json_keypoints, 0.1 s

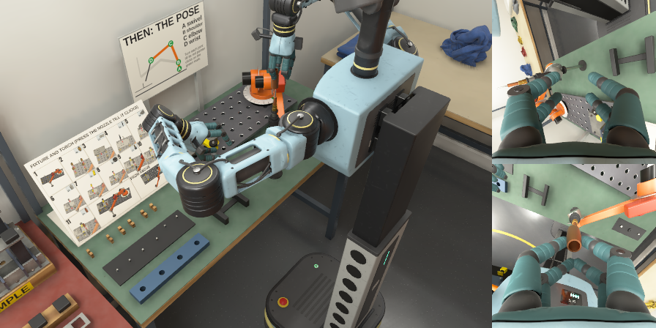R 294 25 1286, 0 0 -100, 40 -92 0, 14, tips 18 -15 130, 19 15 130, -19 5 126, -19 -5 127. L 334 250 1130, -31 -67 -67, 23 63 -74, 38, tips 18 27 131, 19 -27 131, -19 -27 131, -19 27 131. Base. Camera -360 886 1987, 48 -52 -70, -74 -68 -1
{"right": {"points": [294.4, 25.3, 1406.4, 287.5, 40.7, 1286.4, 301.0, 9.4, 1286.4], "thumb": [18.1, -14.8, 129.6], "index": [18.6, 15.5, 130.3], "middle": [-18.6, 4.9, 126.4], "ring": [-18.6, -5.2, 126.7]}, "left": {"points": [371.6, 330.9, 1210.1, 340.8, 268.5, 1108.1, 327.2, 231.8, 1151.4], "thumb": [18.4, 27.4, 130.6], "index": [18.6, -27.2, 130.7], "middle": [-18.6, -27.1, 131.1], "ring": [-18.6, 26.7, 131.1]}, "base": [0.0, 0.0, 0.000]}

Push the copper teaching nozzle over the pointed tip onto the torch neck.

{"right": {"points": [293.2, 23.8, 1402.3, 289.8, 32.8, 1282.2, 297.8, 14.4, 1282.3], "thumb": [18.5, 5.7, 120.1], "index": [18.6, -17.5, 110.3], "middle": [-18.6, -15.6, 112.8], "ring": [-18.6, 15.9, 113.6]}, "left": {"points": [371.6, 330.8, 1210.2, 340.8, 268.5, 1108.1, 327.2, 231.7, 1151.4], "thumb": [18.4, 27.3, 130.6], "index": [18.6, -27.5, 130.7], "middle": [-18.6, -27.0, 131.1], "ring": [-18.6, 26.2, 131.2]}}
